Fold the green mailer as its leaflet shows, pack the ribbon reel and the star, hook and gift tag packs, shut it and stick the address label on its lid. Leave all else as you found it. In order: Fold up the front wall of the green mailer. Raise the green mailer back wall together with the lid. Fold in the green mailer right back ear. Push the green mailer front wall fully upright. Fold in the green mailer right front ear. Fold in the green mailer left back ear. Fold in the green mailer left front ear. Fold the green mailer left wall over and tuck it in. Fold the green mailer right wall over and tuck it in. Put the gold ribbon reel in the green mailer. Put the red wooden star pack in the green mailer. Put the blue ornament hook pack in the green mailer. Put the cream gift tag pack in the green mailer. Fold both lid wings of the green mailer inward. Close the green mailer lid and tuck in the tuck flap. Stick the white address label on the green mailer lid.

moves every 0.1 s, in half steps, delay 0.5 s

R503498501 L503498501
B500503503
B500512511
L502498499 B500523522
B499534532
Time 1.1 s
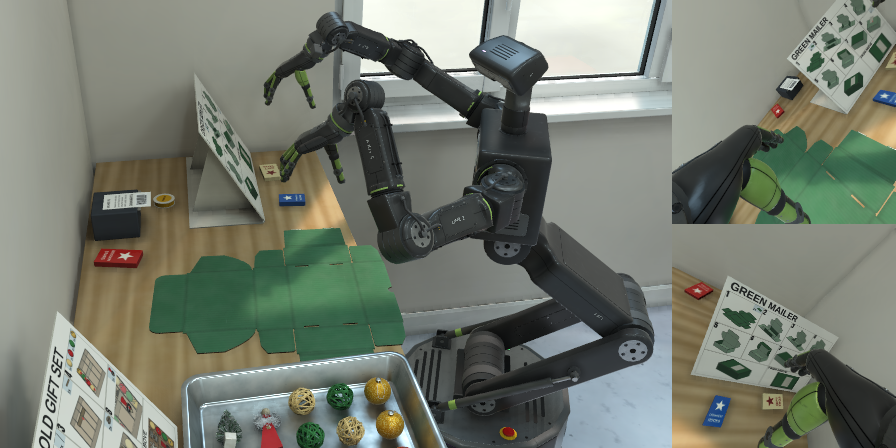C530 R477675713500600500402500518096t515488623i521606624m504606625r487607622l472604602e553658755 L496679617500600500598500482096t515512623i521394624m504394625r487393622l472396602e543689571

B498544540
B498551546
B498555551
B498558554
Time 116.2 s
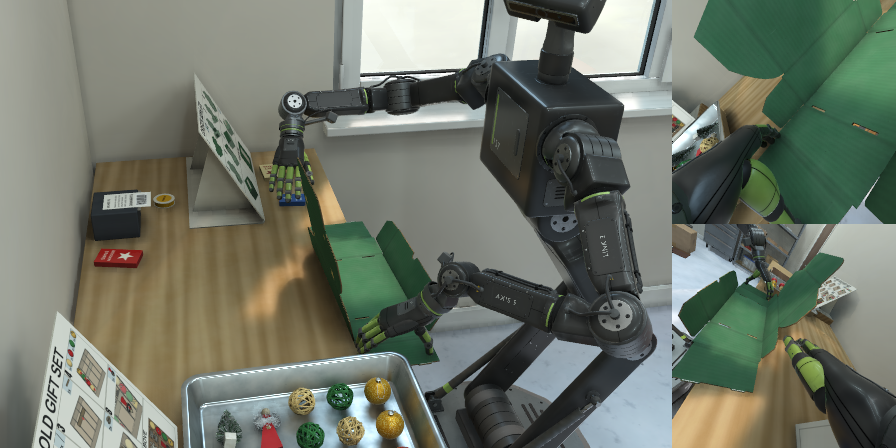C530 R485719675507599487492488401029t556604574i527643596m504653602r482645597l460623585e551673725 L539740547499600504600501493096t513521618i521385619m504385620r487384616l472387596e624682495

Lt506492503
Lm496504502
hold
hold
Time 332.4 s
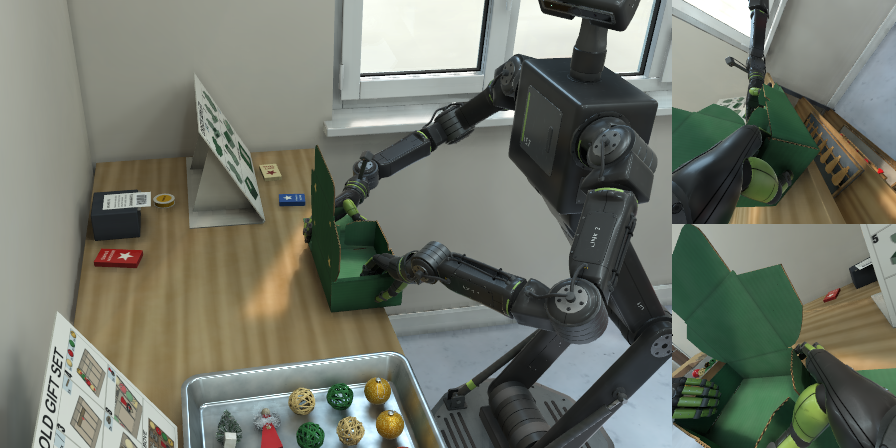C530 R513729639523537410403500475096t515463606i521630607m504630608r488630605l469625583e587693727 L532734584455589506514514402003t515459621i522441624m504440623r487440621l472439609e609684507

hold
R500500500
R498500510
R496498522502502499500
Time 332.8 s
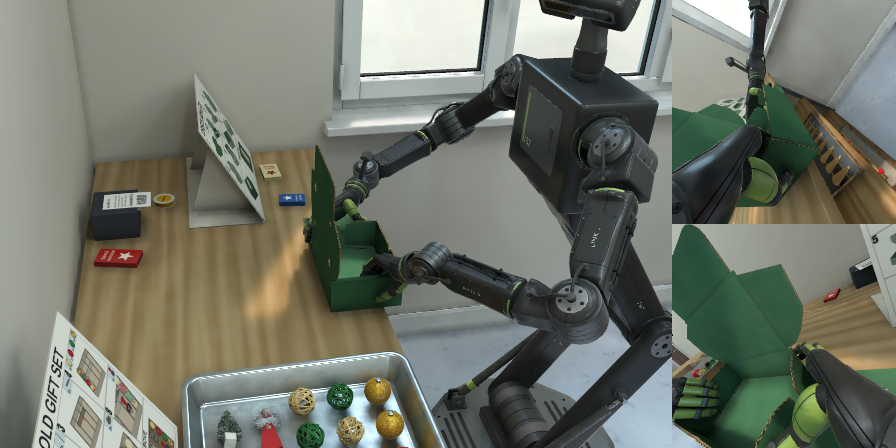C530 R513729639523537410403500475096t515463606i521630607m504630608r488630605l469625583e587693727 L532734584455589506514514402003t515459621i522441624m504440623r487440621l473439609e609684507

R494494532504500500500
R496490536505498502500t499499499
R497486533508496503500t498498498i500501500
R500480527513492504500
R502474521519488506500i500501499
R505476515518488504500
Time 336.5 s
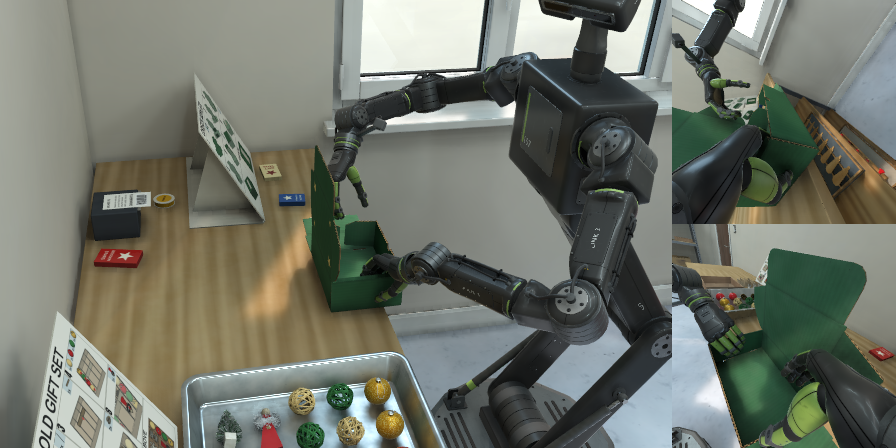C530 R516711638530589466434494425074t515495625i521586625m504584625r488585622l472597606e567673727 L532734584455589506514514402003t514458621i522441624m504440623r487440621l472438609e609684507

R506498450509478527500t500512500i500495500m499495500r500494500l500488500
R505500448509478527500t500512500i500496500m500497500r500497499l501495500e474496462
R502504445508478525500t500513500l501496500
R501504444508478525500t500513500
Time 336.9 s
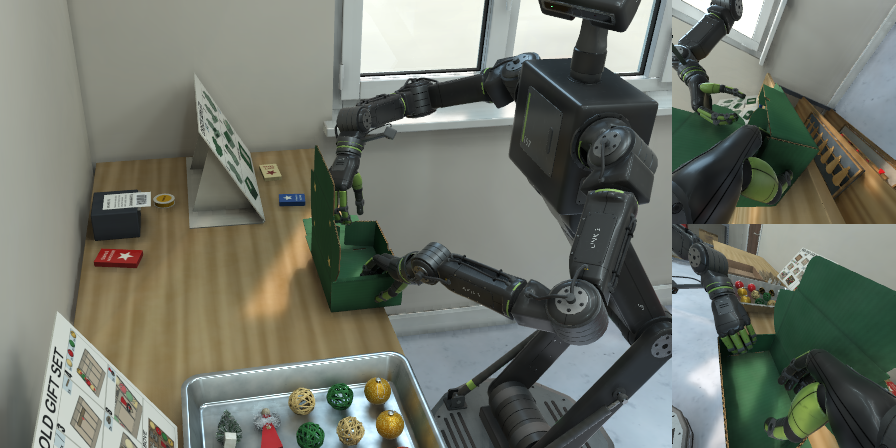C530 R517710627518597483451494413042t515510625i521568625m505567625r488568622l472576609e560673719 L532734584455589507514514402003t514458621i522441624m504440623r487440621l472438609e609684507

R503504440509478527500t501510497i500494498m500496499
R507504438507480528500t500505500i500499500m500499500
R507504434506478526500t500510497i500495498m500497499
R507508429506478526500t502520492i499491496m500496497
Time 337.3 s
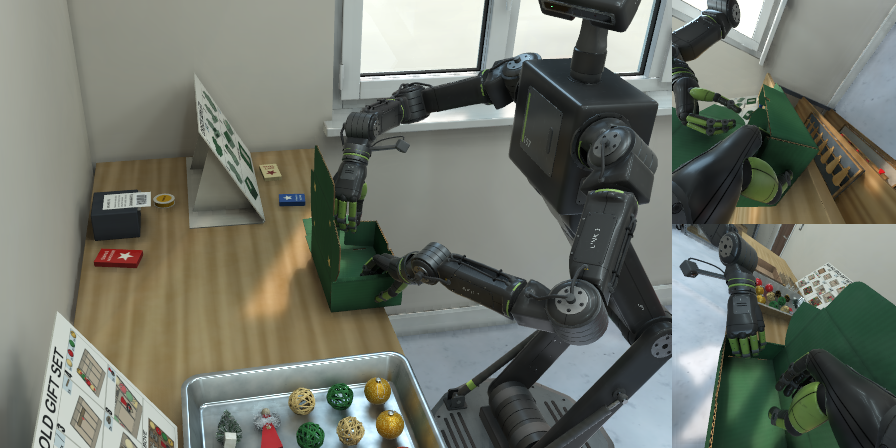C530 R518709617503600491466493406022t515522625i521559626m504559626r488558622l472562609e554673711 L532734584455589507514514402003t514458621i522441624m504440623r487440621l472438609e609684507

R507514429504480525500t499499500i500502500m500501500
R506516441501484520500t500494502i500504501m500503501
R505514457499488516500t500493503
R503506479498492510500
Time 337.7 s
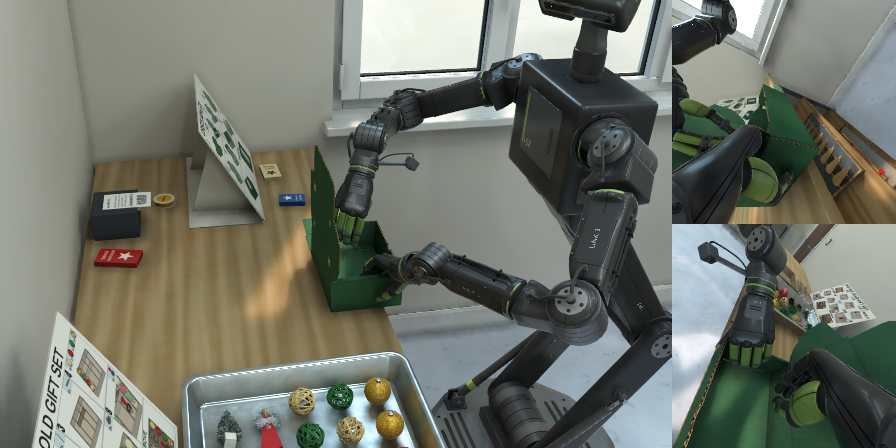C530 R518711603482598498485495401002t516537623i521554625m504555625r488557621l473560609e549674700 L532734584455589507514514402003t514458621i522441624m504440623r487440621l472438609e609684507

hold
R499500503
R501500502
R501500502
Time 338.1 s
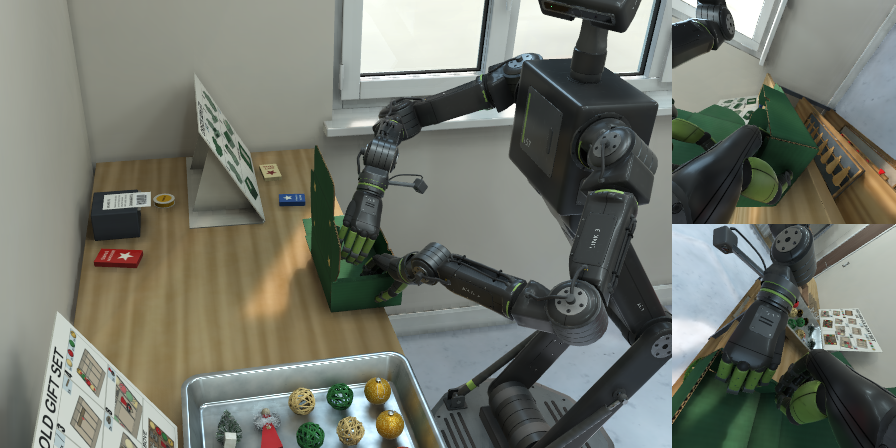C530 R518713589467594497499497400000t515542622i520555624m504554624r488557621l473560609e547676687 L532734584455589507514515402003t514458621i522441624m504440623r487440621l472438609e609684507

R500502504
R501508506
R501510506
R501510502
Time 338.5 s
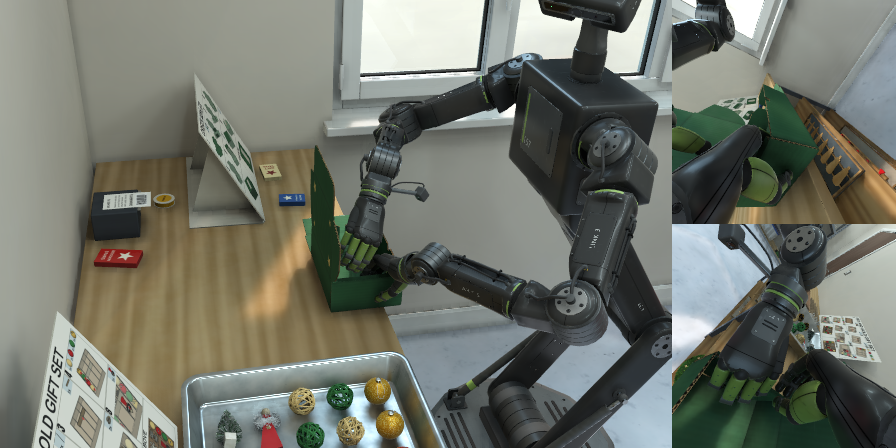C530 R519714585462592495504497400005t515537625i521557625m504556625r488557621l473560609e547677685 L532734584455589507514515402003t514458621i522441624m504440623r487440621l472438609e609684507

R500510500
R501508502
R502506504
R500508504
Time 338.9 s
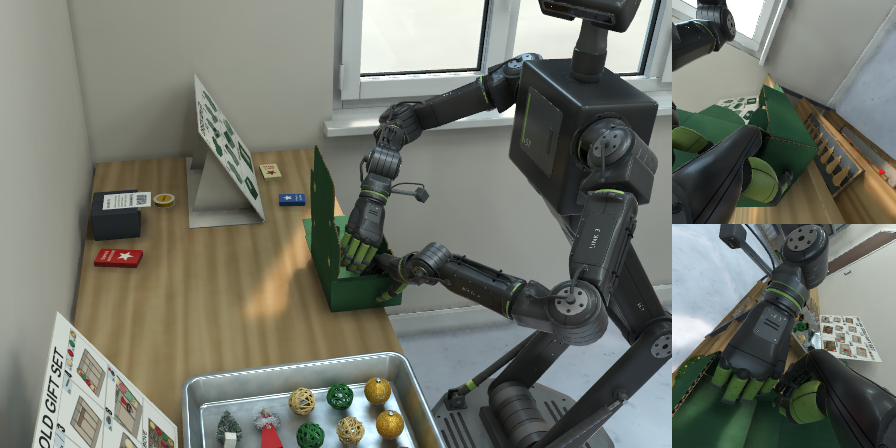C530 R519715585462592495504496400005t515537625i521557625m504556625r488557621l473560609e547677685 L532734584455589507514515402003t514458621i522441624m504440623r487440621l472438609e609684507

R500510504i501500501
R500512504
R498514505
R499516507
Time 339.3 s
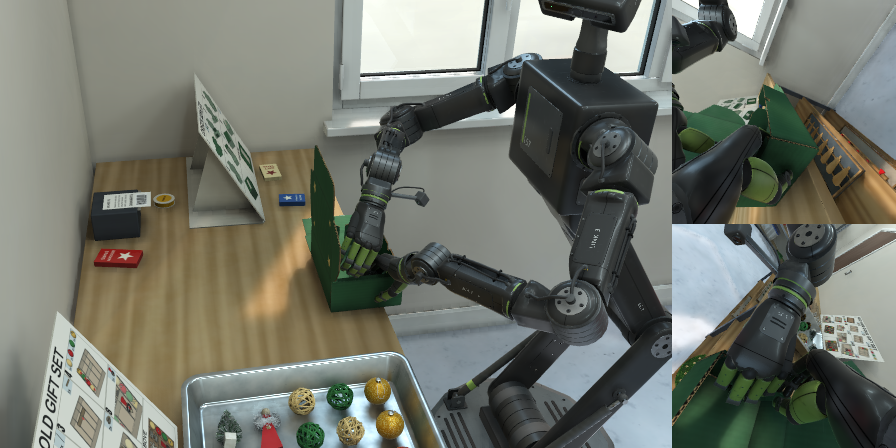C530 R519717585462592495504496400005t515537625i521557625m504556625r488557621l473560609e548678685 L532734584455589507514515402003t514458621i522441624m504440623r487440621l472438609e609684507

R499520507
R499522507
R499524507
R500526509i501503501
R500528509
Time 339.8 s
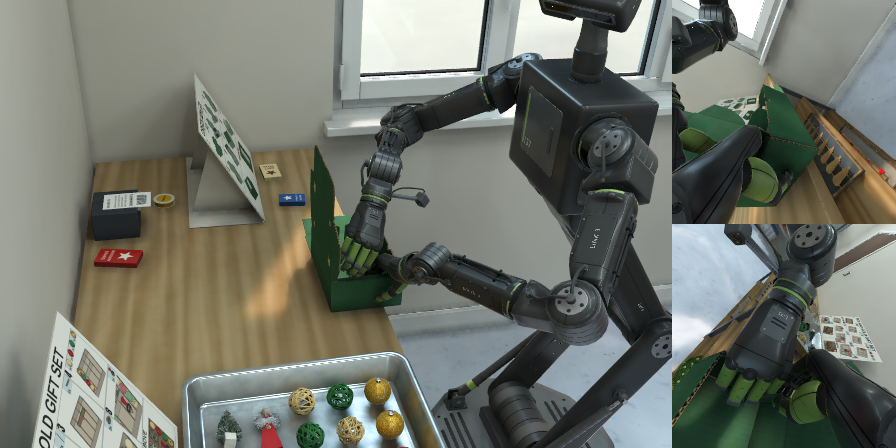C530 R519717585461592494504495400004t515537625i521555625m504556625r488557621l473560609e548679686 L532734584454589507514515402003t514458621i522441624m504440623r487440621l472438609e609684507

R500532509i501504501
hold
R496500502500500500500i501505501 L498500501500500500500
Ri501505502
hold
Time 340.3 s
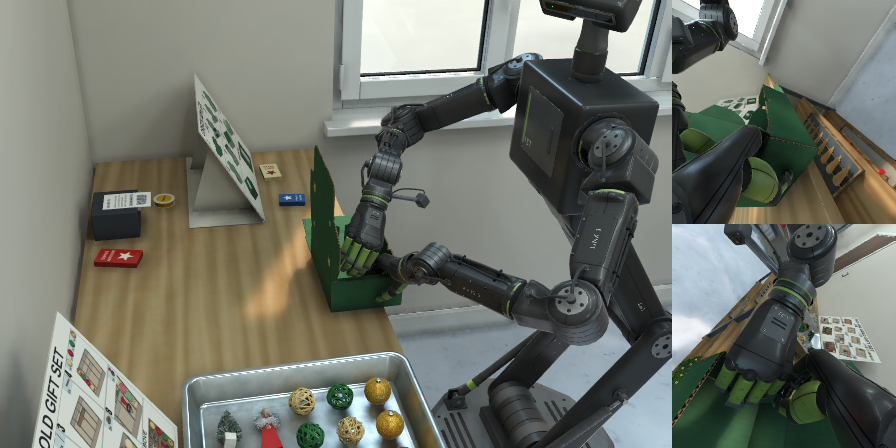C530 R519717584461592493504494400004t515537625i521554625m504556625r488557621l473560609e548679686 L532734584454589507514515402003t514458621i522441624m504440623r487440621l472438609e609684507

Ri500499500
hold
R504498503i499498499
hold
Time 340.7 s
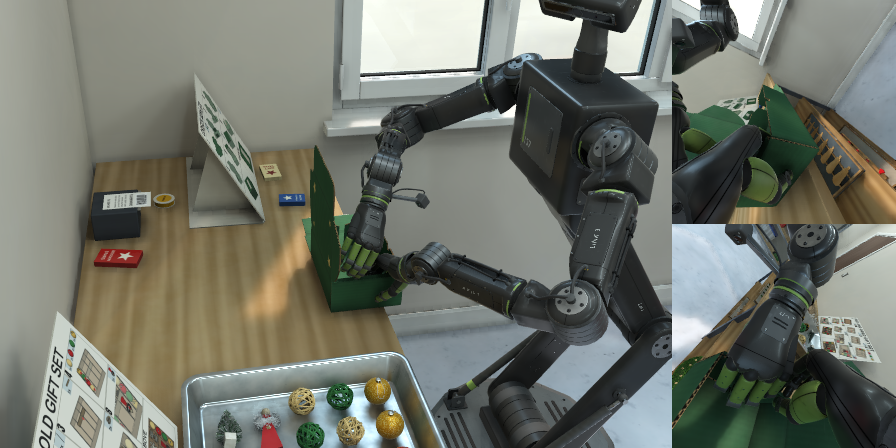C530 R519717584461592493504494400005t515537625i521558625m504556625r488557621l473560609e548679686 L532734584454589507514514402003t515458621i522440624m504440623r487440621l473439609e609684507

R502494504
R500492504i500498499 Lt504469482i498519492l500502500
R497492508
R498496510
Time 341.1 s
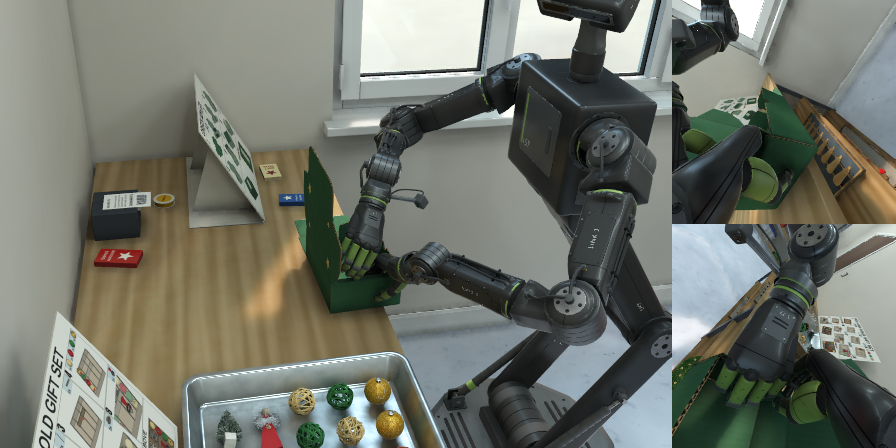C530 R519718584461592493504494400005t515537625i521558626m504556625r488557621l473560609e548679686 L531734584454589507514515402003t515458621i522440624m504440623r487440621l473439609e609684507

R499498507i500500501
R500502504i500501501
R500504504 L503504501
R501504502
R503506501 L503506501
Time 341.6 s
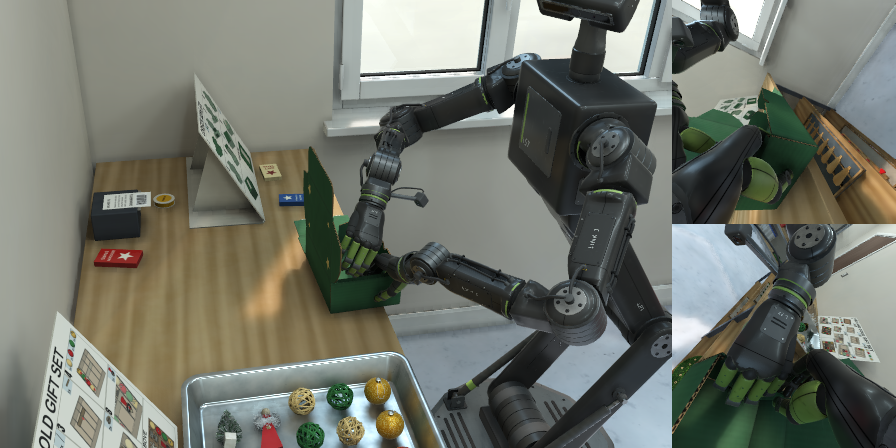C530 R518717585461592493504494400004t515537625i521556625m504556625r488557621l473560609e548679686 L531734584454589507514515402003t515458621i523440624m504440623r487440621l473439609e609684507

R503506501
R501508502 L503508501
R501508502 L502508504
R501508502i501503501
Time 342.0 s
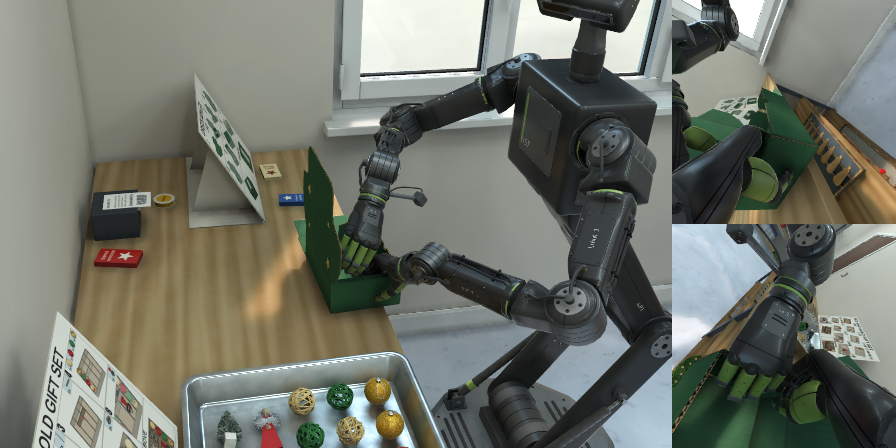C530 R518717586461592493504494400005t515537625i521557626m504556625r488557621l473560609e548679687 L531734584454589507514515402003t515458621i523440624m504440623r487440621l473439609e609684507

R501508502i501504501 L504510503
R501510502i501505501
R501512502i501507502
hold
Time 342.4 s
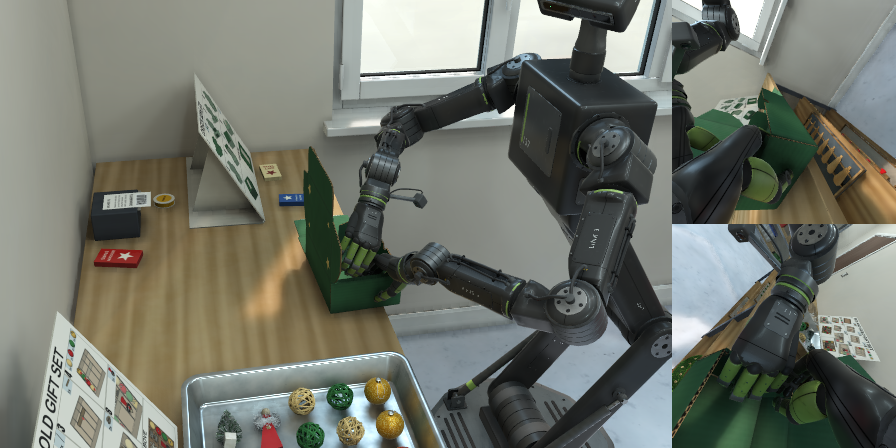C530 R518718586461592493504494400004t515537625i521554625m504556625r488557621l473560609e548679687 L531734584454589507514515402003t515458621i523440624m504440623r487440621l472439609e609684507

R503504501i501508503
Ri501509503
hold
Ri501509502
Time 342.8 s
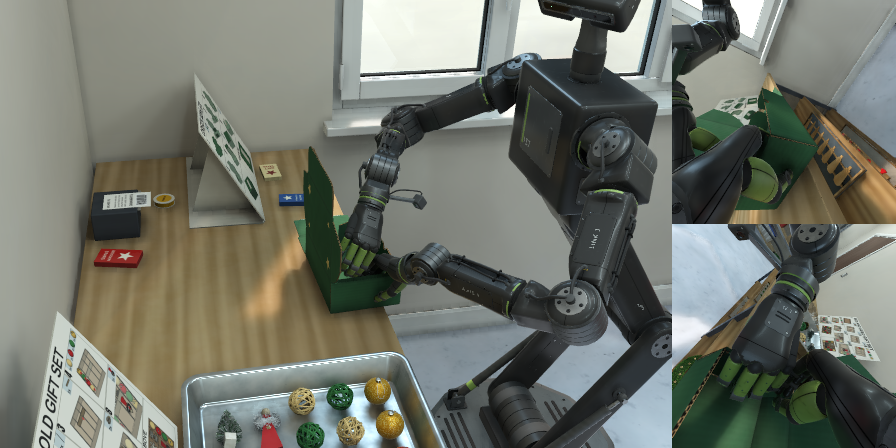C530 R518719586461592492504493400003t515537625i521552624m504556625r488557621l473560609e549680687 L531734584454588507514515402003t515458621i523440624m504440623r487440621l472439609e609684507

Ri501509502
Ri501510502 Lt503470483i497520491r501504499
hold
Ri501510503
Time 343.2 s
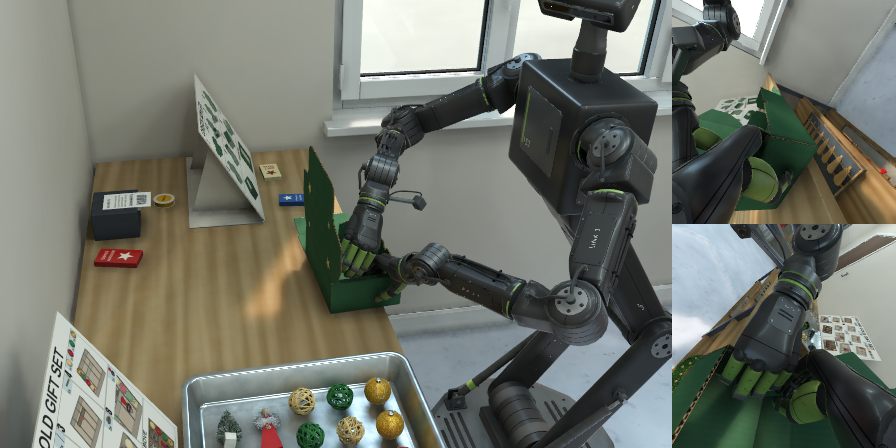C530 R518720586461592493504494400003t515537625i521554625m504556625r488557621l473560609e549680687 L531734584454588507514515402003t515458621i523440624m504440623r487440621l472439609e609684507

R502498499
R502492499i500509503 L500508504
R503486496
R504480496
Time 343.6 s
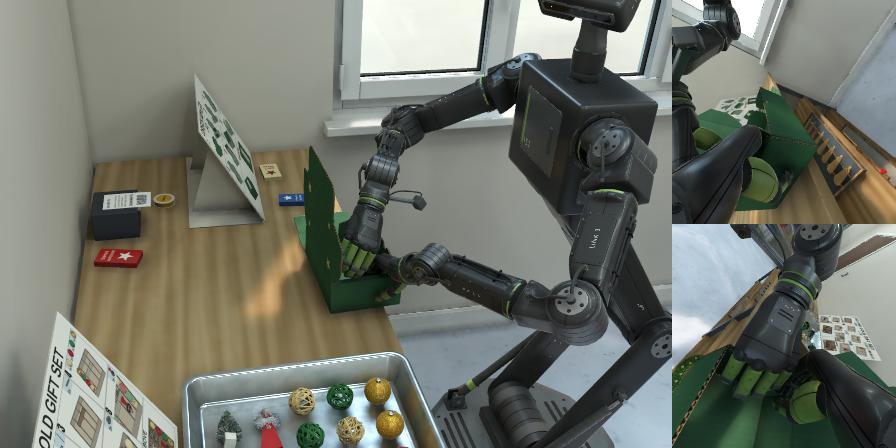C530 R518720586461592493504494400004t515537625i521555625m504556625r488557621l473560609e549680687 L532734584454588507514515402003t515458621i523440624m504440623r487440621l472439609e610684507

R505482493i500505501
R504490494i500503500
R502498495i500501500
R501502497i501500500
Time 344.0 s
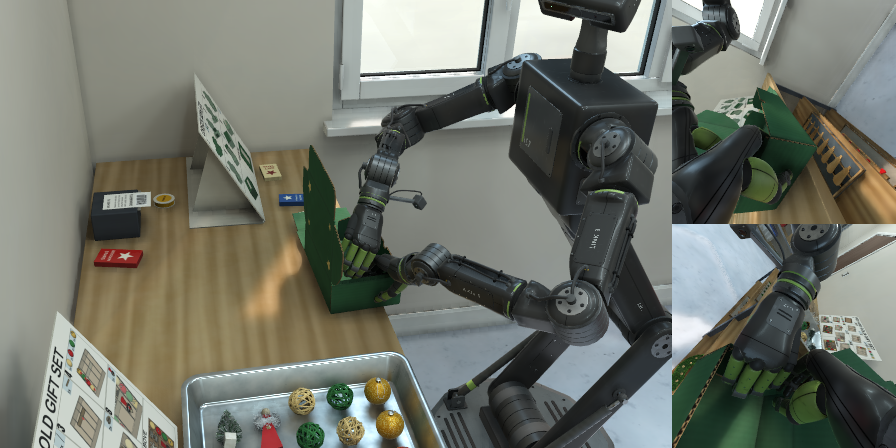C530 R518719586461592493504494400006t515537625i521559626m504556625r488557621l473560609e549680687 L532734584454589507514515402003t514458621i519440624m504440623r488441621l472440609e610684507

R503506501i500495499
R504506503i500494498
R502504504
R502506504i500495499
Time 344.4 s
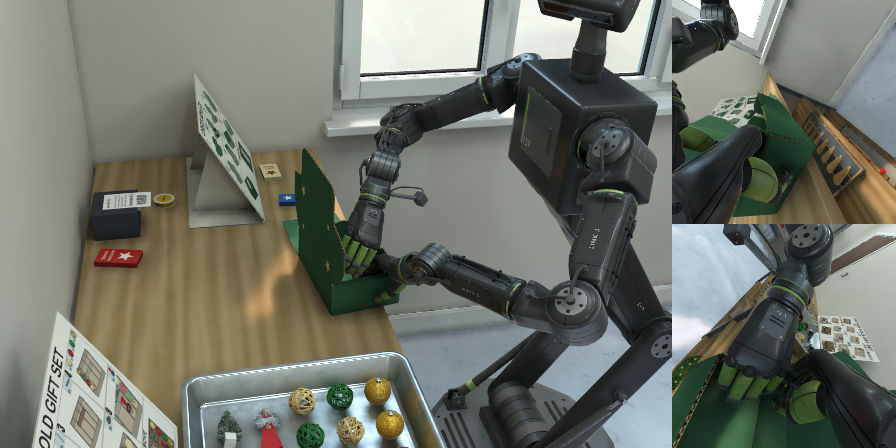C530 R518717585461592493504494400007t515537625i521561627m504556625r488557621l473560609e548679686 L531734584454589507514515402003t514458621i519440624m504440623r488442621l473441609e609684507

R500508504i500495499
R500510504i500494499
R501512506i500494498
R499514507
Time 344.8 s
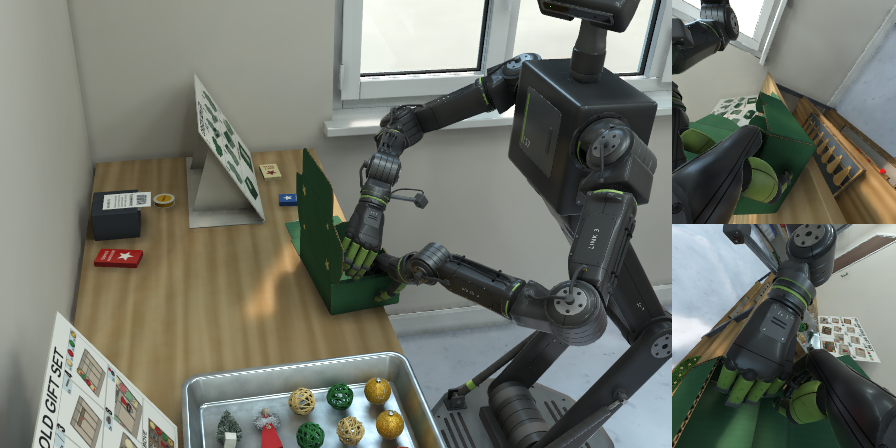C530 R518718584461592493504494400007t515537625i521560626m504556625r488557621l473560609e548679686 L531734584454589507514515402003t514458621i519440624m504440623r488441621l473440609e609684507

R499516507
R500518509i500495498
hold
hold
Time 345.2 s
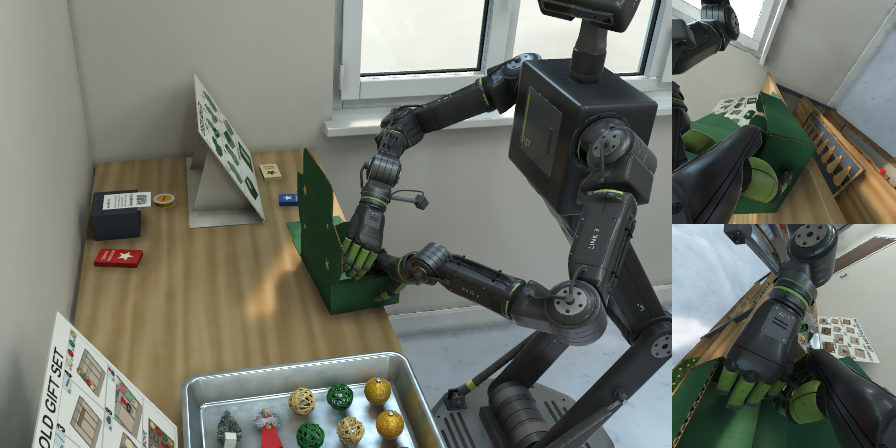C530 R519718584461592492504493400006t515537625i521559626m504556625r488557621l473560609e548680686 L531734584454589507514515402003t514458621i519440624m504440623r488441621l472440609e609684507

Ri500495499
hold
Li501521491l499501500
hold
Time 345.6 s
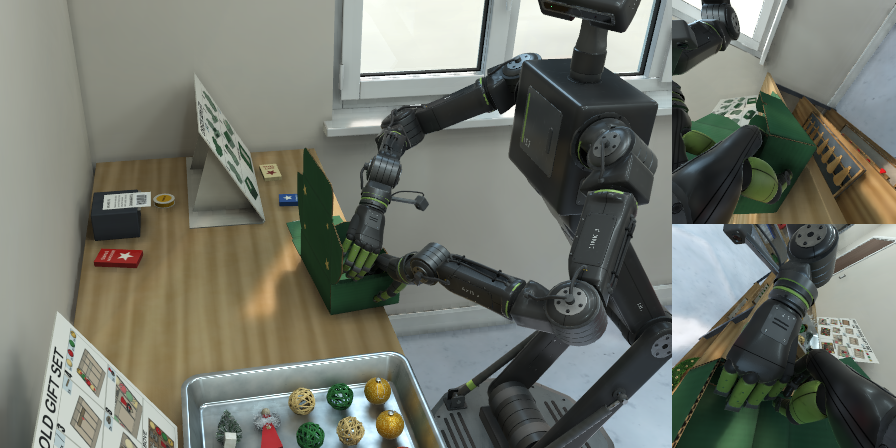C530 R519718583460591491505492400005t515537625i521557625m504556625r488557621l473560609e549680686 L531734584454589507514515402003t514458621i519440624m504440623r488441621l472440609e609684507

hold
Li496519492r500503499l500499500
R498514510
R500508509
R500500509 Li500521491r500504499l501502499
R500494509i500494498
R499488507
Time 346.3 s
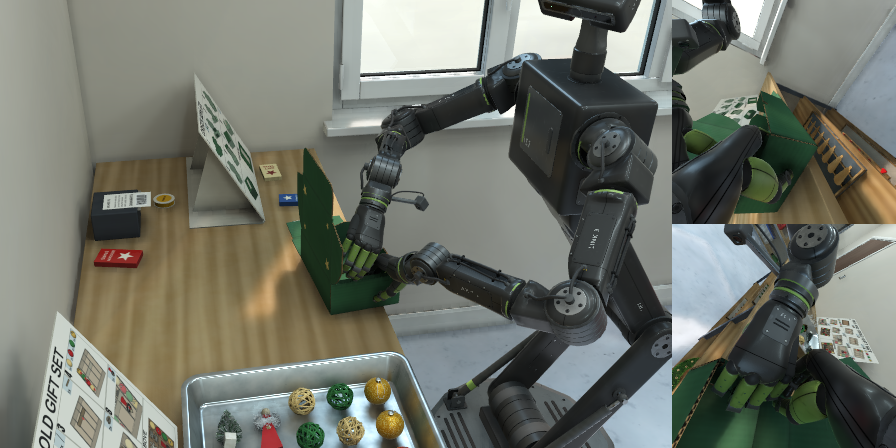C530 R519718583461591491505492400005t515537625i521557625m504556625r488557621l473560609e549680686 L531734584454588507514515402003t515458621i524440624m504440623r488441621l472440609e609684507

Ri500494498 Li495518492m500508497l500502500
R500494504
R501498502i500503501
R501502502i500505502 Li499521490m501509496r501506498
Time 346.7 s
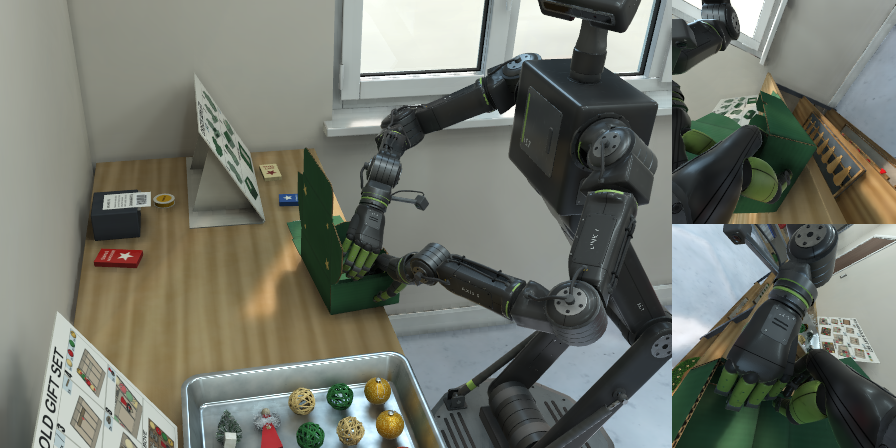C530 R519718584461592492504493400005t515537625i521557626m504556625r488557621l473560609e548680686 L531734584454589507514515402003t514457621i521439624m504440623r487440622l472439609e609684507

R499506503
R500506504
R500508504i500503501
R502510504i500504501
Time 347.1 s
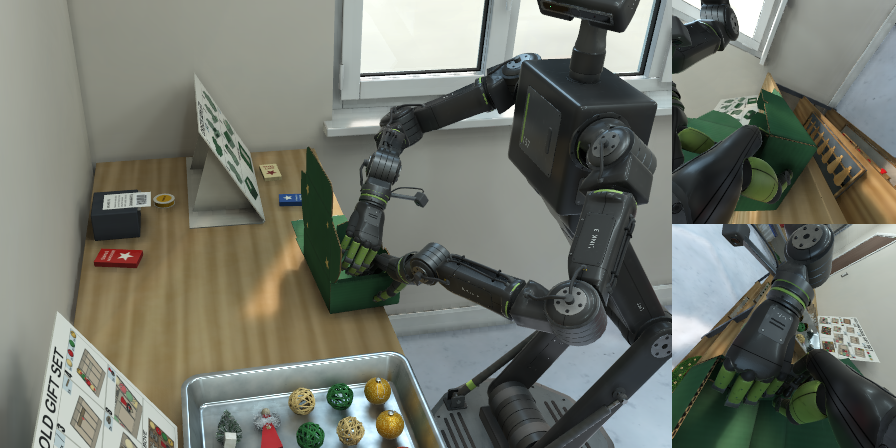C530 R518717585461592493504494400002t515537625i521552624m504556625r488557621l473560609e548679686 L531734584454589507514515402003t514457621i522440624m504440624r487440622l472439609e609684507

R501508502 Li501522490r500505498l501501500
R502510504i501506501
R502512504
R502514504i501507502
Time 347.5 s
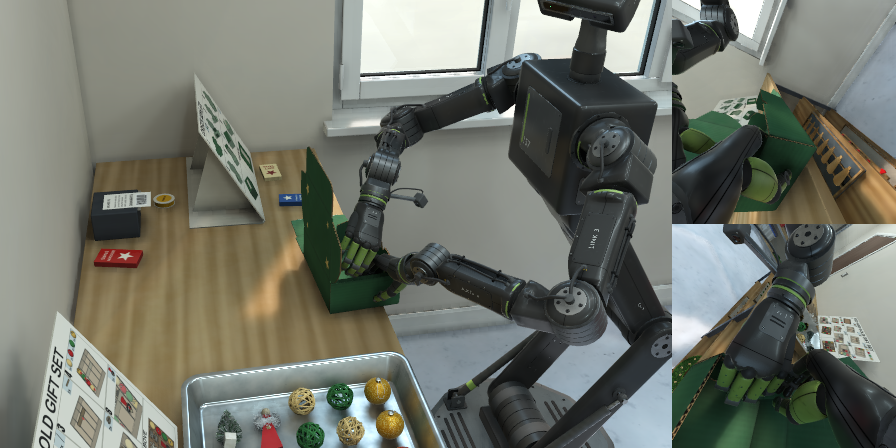C530 R518717585461592493504494400003t515537625i521554625m504556625r488557621l473560609e548679686 L532734584454589507514515402003t513457621i519440624m504440624r487440622l471439609e609684507

R502516504i501508503 Li503523490r501504499l499500500
R503518505i501509503
Ri501510503
Ri501510503 Lt506471484i500521491r501503499l502500500
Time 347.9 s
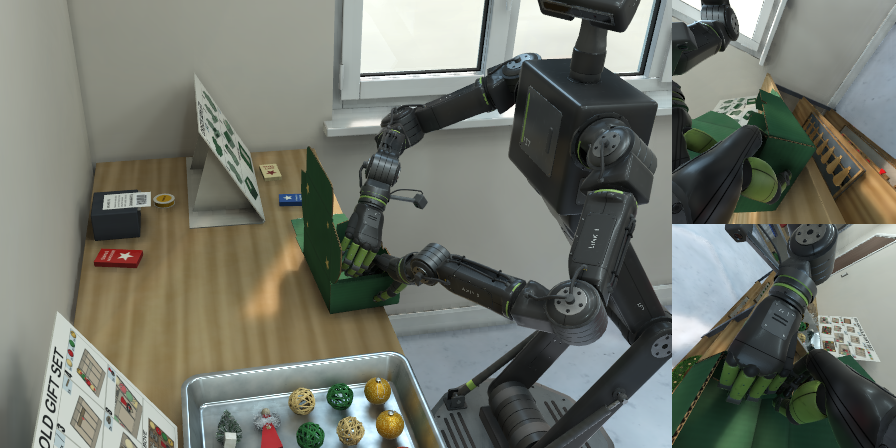C530 R518718585461592492504494400003t515537625i520553624m504556625r488557621l473560609e549680687 L532734584454589507514515402003t512457621i517440624m504440624r487441622l471439610e609684507

Ri501511503
hold
Li502522490l500501499
Ri501509502
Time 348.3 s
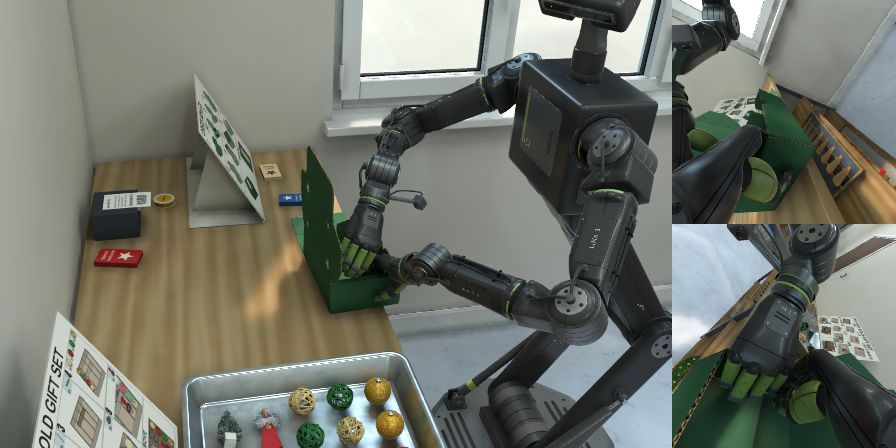C530 R518719586461592492504493400003t515537625i521553624m504556625r488557621l473560609e549680687 L532734584454589507514515402003t513457621i520440624m504440624r487441622l471439610e609684507

hold
Li496517493m500507497r500502499l500501500
R503504501 Lt503469482i495516493
R501498502
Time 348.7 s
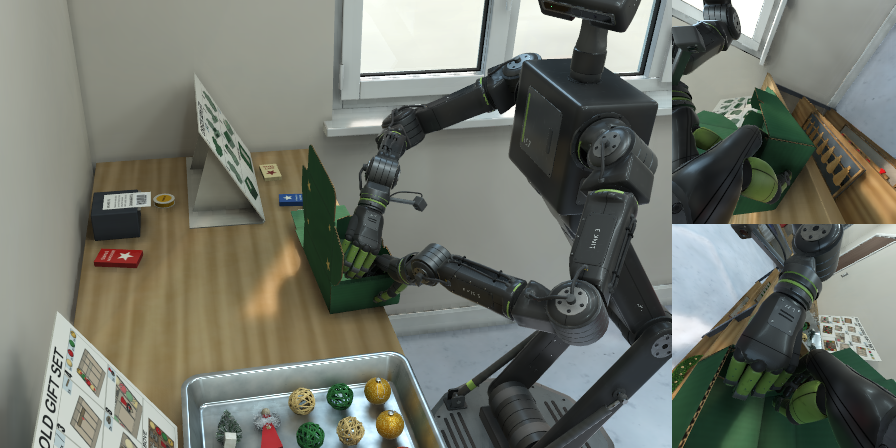C530 R518720586461592492504494400004t515537625i521556625m504556625r488557621l473560609e549681687 L532734584454589507514515402003t513458621i518440624m504440623r487441622l473439610e610684507

R501490502i501507502 Lt504470483i498519492
R501482502i501506502 L503510505
R502480499i501505502 Li499520491r500503499l500499500
R501478497i501503501 L502510504
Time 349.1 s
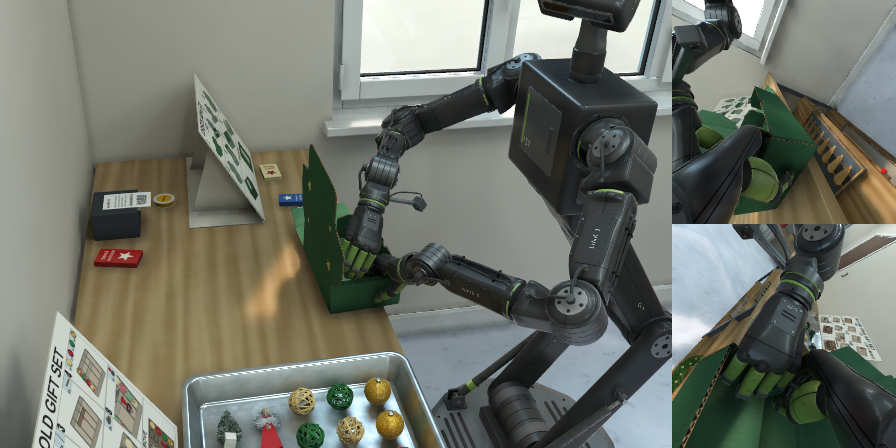C530 R518720586461592492504494400005t515537625i521557625m504556625r488557621l473560609e549681687 L531734584454588507515515402003t516458621i525440624m504441623r487442622l472440609e610684507

R503482496i500502500 L502512504
R502486495495498498500i500500499 Lt504471484i498519492l500502500
R503490492492496497500i499496499
R501496488489494496500i499495499 L503514501
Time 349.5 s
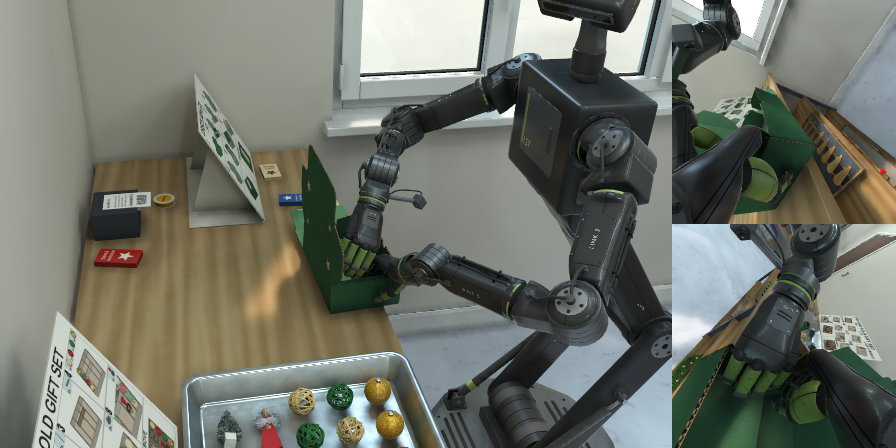C530 R518719587461592493504494400007t515537625i522560626m504556625r488557621l473560609e549680688 L531734584454588507514515402003t514458621i521439624m504440623r487441622l472441609e610684507

R501500488487490497500 L504516500
R502500490489490496500i500497499
R502500495492492497500 Ll501501499
R502500495495496498500
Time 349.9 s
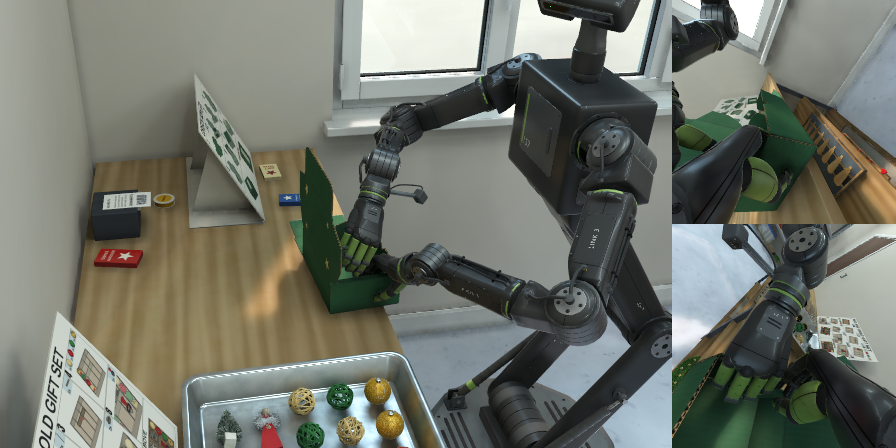C530 R518716586461592492505494400008t515537625i522562627m504556625r488557621l473560609e548679687 L531734584454588507514515402003t514457621i523440624m504440624r487441622l472439609e609684507

R502502499
hold
hold
hold
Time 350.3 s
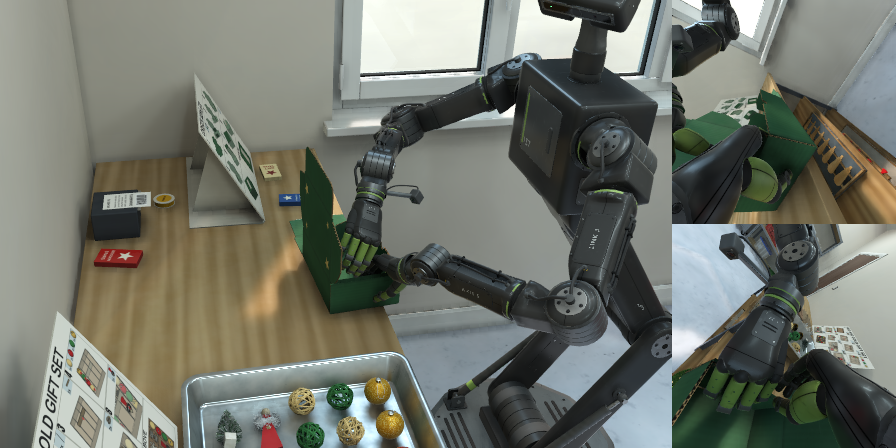C530 R518715583464592483510485402005t515537625i521558626m504556625r488557621l473560609e549679688 L531734584453588507514515402003t514457621i522439624m504440624r486441622l472439609e609684507

hold
hold
R501498502
hold
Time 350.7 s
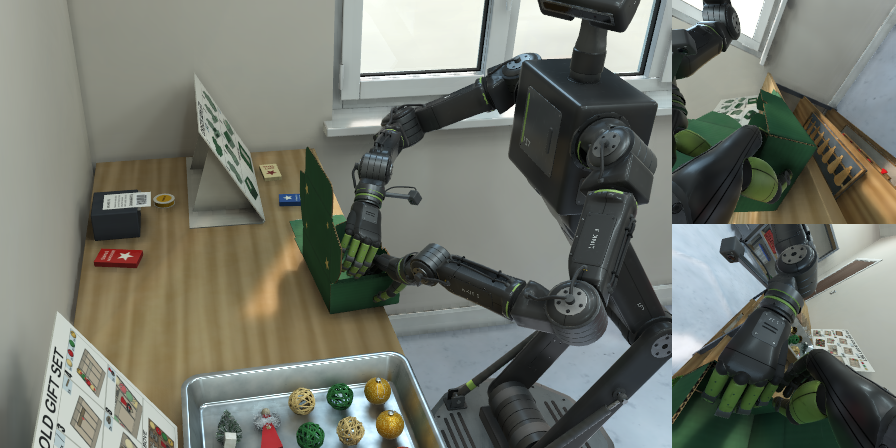C530 R519716582466592479512482402005t515537625i521556625m504556625r488557621l473560609e549680688 L531734584454588507514515402003t514457621i522439624m504440624r486440622l472439609e609684507

hold
R503502501
R503506501
R503508501
R501508502 Lt505472485i498520491m500509496r501505498l500502500
R501506502
R501506502
R501506502
R502506504
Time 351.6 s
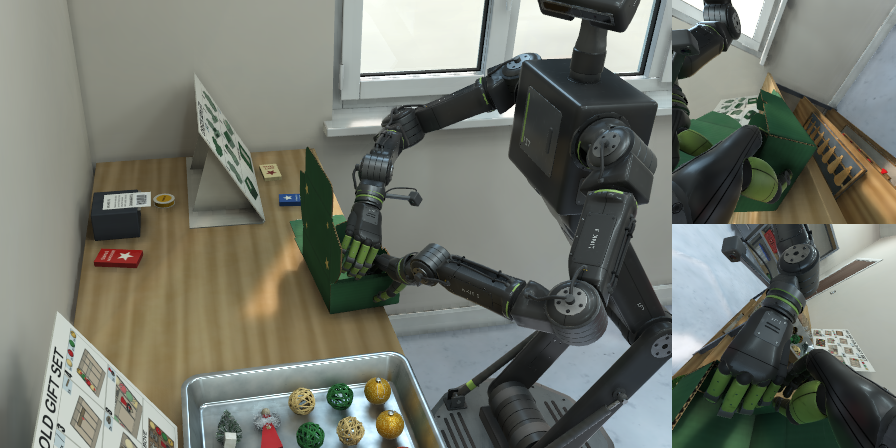C530 R519716582466592479512482402005t515537625i521556625m504556625r488557621l473560609e549680688 L531734584454588507514515402003t514457621i522439624m504440624r486440622l472439609e609684507

R500506504
R500506504
R500506504
R500506504
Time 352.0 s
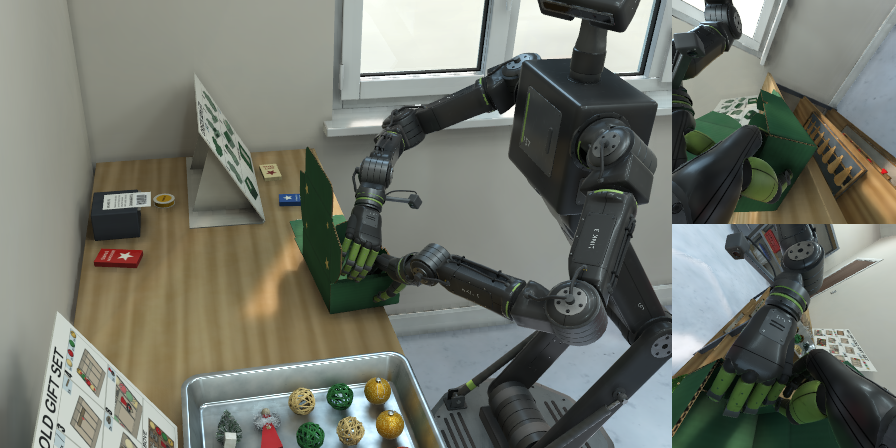C530 R519718582466592479512482402005t515537625i521556625m504556625r488557621l473560609e549681688 L531734584454588507514515402003t514457621i523440624m503440624r487441622l472439609e609684507

R499506503
R499508503
R498508505i499499500
R499510507
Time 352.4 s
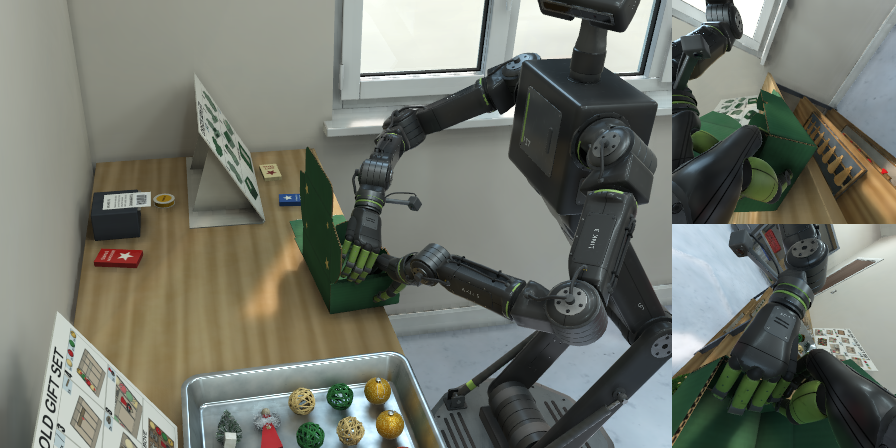C530 R519720582466592479512482402005t515537625i521556625m504556625r488557621l473560609e550682688 L531734584454588507514515402003t514458621i523440624m503440624r487441622l472439609e609684507

hold
Rm500500501
Ri500498499
Ri500497499
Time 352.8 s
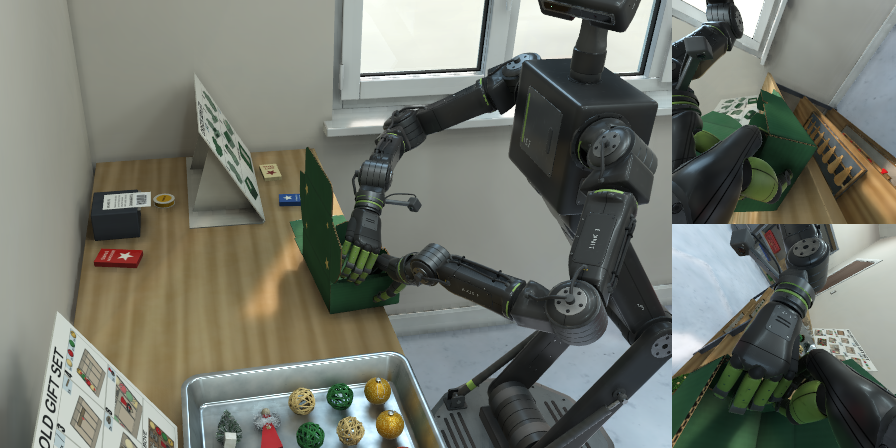C530 R519720582465591478513482402005t515537625i521557626m504556625r488557621l473560609e550682688 L531734584453588507514515402003t514457621i523440624m503440624r487441622l472439609e609684507

hold
Rm500500502
Ri500497499
Lr501506498
Ri500497499
R498508505i500497499
R499504503m500501501
R499498503499502498500i500496499
R498492501495502498500
R496492502486504498500
R497498504477506498500m500500499
R496502504474508497500i500501500
